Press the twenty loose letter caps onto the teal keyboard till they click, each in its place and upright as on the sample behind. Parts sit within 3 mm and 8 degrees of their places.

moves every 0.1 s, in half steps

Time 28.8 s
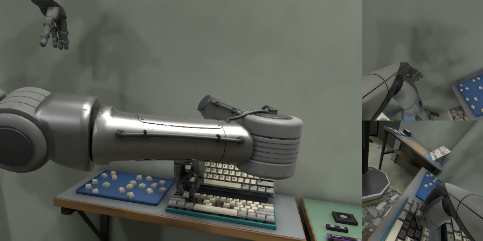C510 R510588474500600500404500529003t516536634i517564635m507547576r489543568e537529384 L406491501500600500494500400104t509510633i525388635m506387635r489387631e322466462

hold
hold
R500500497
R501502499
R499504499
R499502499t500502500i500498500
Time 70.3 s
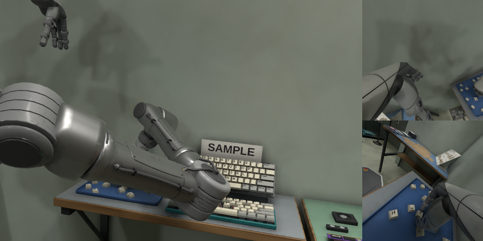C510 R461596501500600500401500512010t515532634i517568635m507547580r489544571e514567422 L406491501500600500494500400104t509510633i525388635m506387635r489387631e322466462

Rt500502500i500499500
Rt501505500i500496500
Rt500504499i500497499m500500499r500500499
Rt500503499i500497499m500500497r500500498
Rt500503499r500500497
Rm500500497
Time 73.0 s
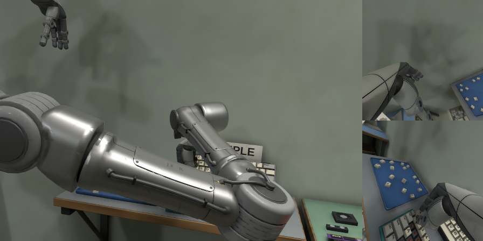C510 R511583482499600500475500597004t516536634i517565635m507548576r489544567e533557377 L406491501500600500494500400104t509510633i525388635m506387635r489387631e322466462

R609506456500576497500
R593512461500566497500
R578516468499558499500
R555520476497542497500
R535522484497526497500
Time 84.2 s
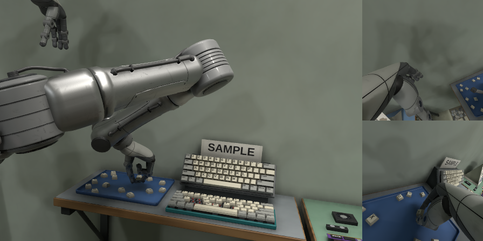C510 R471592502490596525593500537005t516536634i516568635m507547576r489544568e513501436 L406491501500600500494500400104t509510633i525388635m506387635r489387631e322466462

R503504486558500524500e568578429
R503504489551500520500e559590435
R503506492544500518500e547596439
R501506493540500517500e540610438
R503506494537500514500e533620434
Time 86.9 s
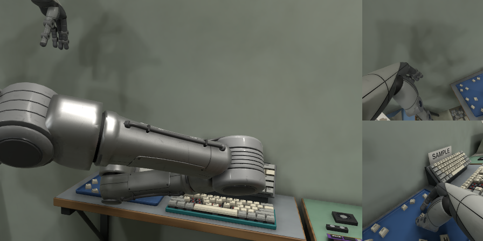C510 R472593502472566570593500537009t516533634i517569635m507547576r490544568e530547405 L406491501500600500494500400104t509510633i525388635m506387635r489387631e322466462

R499490501476502490500r500499502e491508520
R499488504462502484500m500500502e483504540
R496488504448500479500i499501500m500500502r499500502e476488564
R493486504439500476500e469462585
R493484504438500474500r500500501e460454593
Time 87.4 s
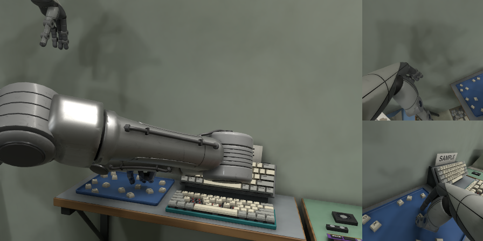C510 R472592502484590540593500537010t515532634i516569635m507547579r489543571e526544417 L406491501500600500494500400104t509510633i525388635m506387635r489387631e322466462

R493484504438500474500m499500501e455460590
R494488503448500479500e458454579
R497490503462500484500e465452561
R499492501476500490500e477464537
R499494499489500494500e486484520
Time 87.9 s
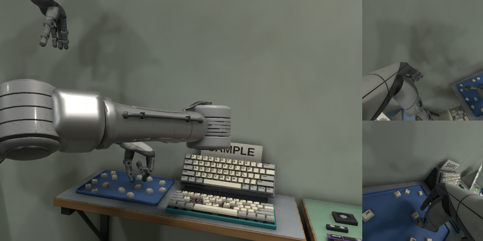C510 R472590501499600501593500537010t515532634i516570635m506547580r489543571e517533434 L406490501500600500494500400104t509510633i525388635m506387635r489387631e322465462

hold
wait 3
R497498500
hold
hold
hold
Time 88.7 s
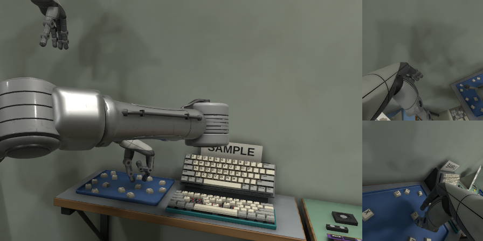C510 R472590501500600500593500537010t515532634i516570635m506547580r489543571e516532435 L406491501500600500494500400104t509510633i525388635m506387635r489387631e322465462

R497500500500514500500e489488517
R497502500500530500500e480478528
R497504503500546500500e469468540
R499504504500554500500e463460542 Le501502504
R499504501499550499500e466464540
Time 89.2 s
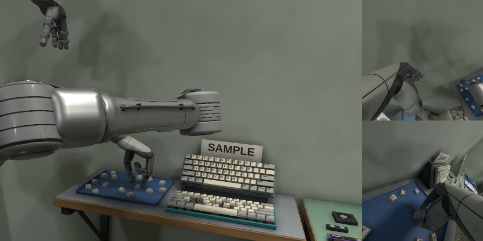C510 R472592502500600500600500507010t515532634i516570635m506547580r489543571e511526442 L406490501500600500494500400104t509510633i525388635m506387635r489387631e323466462

R497504500499538499500e473474530
R499510499500520500500e483484517
R499516499500506500500e490496510
R499516499e493498507
R499510499t500502500i500498500e493496507
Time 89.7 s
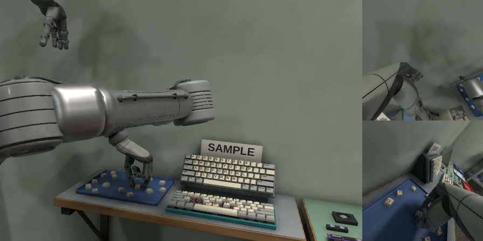C510 R472596502500600500599500489010t515532634i516570635m506547580r489543571e507522446 L406491501500600500494500400104t509510633i525388635m506387635r489387631e323466462

Rt501505500i501495500e496492504
hold
Rt500504499i500497499
Rt500503499i500497499m500500498r500500498
Rt500503499m500500497r500500497
R497496497
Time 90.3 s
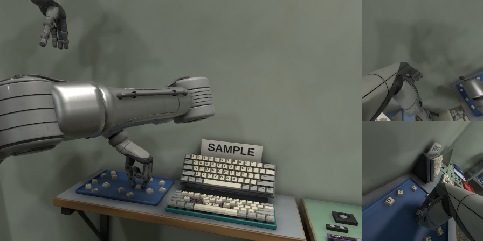C510 R472596502500600500599500490004t516537634i517566635m506547578r489543569e507520446 L406491501500600500494500400104t509510633i525388635m506387635r489387631e323466462

R497492497m500500498r500501498
R499484499e492480506
R499476499e493468504
R496470499e494472503
R497478497
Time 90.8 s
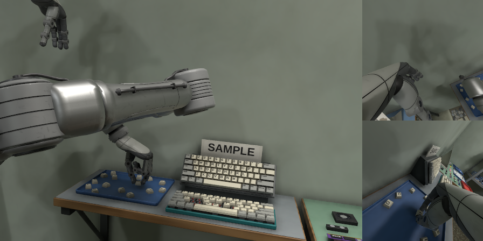C510 R472592502500600500599500490003t516537634i517565635m507547577r489544568e506515446 L406490501500600500494500400104t509510633i525388635m506387635r489387631e323466462

R499492499
hold
hold
R508486492500502500500
R523472486
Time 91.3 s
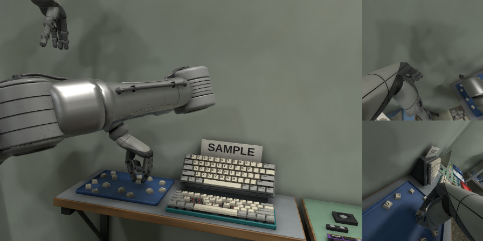C510 R473591502500600500599500489003t516537634i517565635m507547577r489544568e507514445 L406491502500600500494500400104t509510633i525388635m506387635r489387631e323466462

R542468477500504500500
R561474468500506500500
R579480460500506500500
R592482456500506500500
R602484449499508499500e550480425
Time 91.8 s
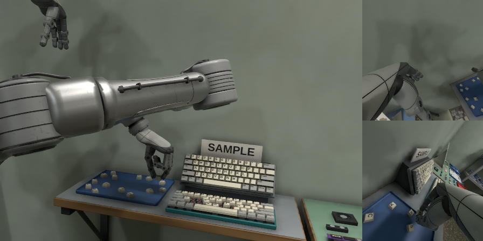C510 R491584494499600500599501485003t516537634i517565635m507547577r489544568e518509431 L406491501500600500494500400104t509510633i525388635m506387635r489387631e323466462

R608488446499510499500e547478419
R609494445500510500500
R608498446500510500500
R605500449500508497500
R598504453500508497500
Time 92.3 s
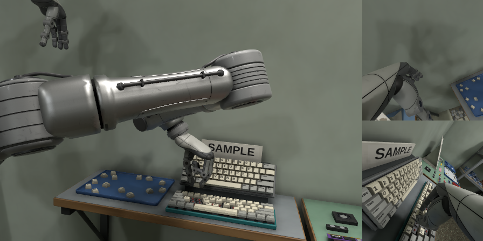C510 R520584480499600500597500476003t516537634i517565635m507547577r489544568e529505409 L406491501500600500494500400104t509510633i525388635m506387635r489387631e322466462

R585508458501506499500
R569512465500506500500
R550516473
R531518483501504499500
R513512490
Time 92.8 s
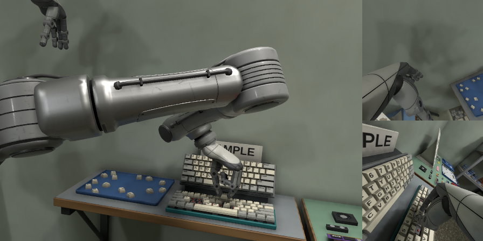C510 R537588472499600500596501472003t516537634i517565635m507547577r489544568e532505398 L406491501500600500494500400104t509510633i525388635m506387635r489387631e322466462

hold
hold
hold
hold
R497500500
R499502501t499503500m500500499
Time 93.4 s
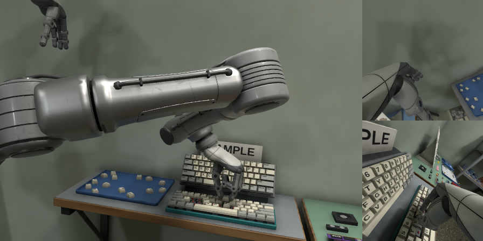C510 R538589472500600500596500471003t516537634i517565635m507547577r489544568e533505398 L406491501500600500494500400104t509510633i525388635m506387635r489387631e322466462

R497504500t499503500
Rt499502500
R497500497t500501499i500499500
Rt500499499i500501500m500500501
hold
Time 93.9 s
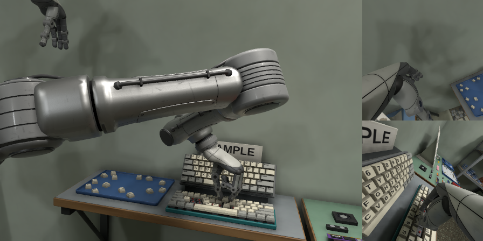C510 R538589472500600500596500471004t516536634i517566635m507548577r489544568e533505398 L406491501500600500494500400104t509510633i525388635m506387635r489387631e322466462

Rt500499500i500502500
Rt500499500
R499498499t500498500i500503500
R497492500500500503500i499504500
R493486501501500504500t500498500
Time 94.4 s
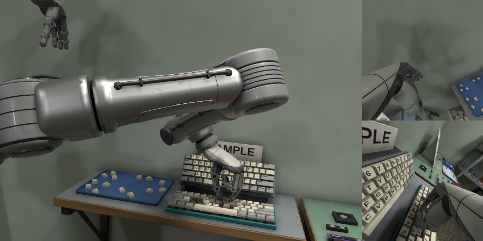C510 R537589472498600500596502471008t516534634i517569635m507548577r489544568e533505398 L406491501500600500494500400104t509510633i525388635m506387635r489387631e322466462

R483486503503500508500t500498500r500500501
R476492504504498513500i500500501m500500502r500499502
R480498503r500499503
R490500501
R496502499m500499501
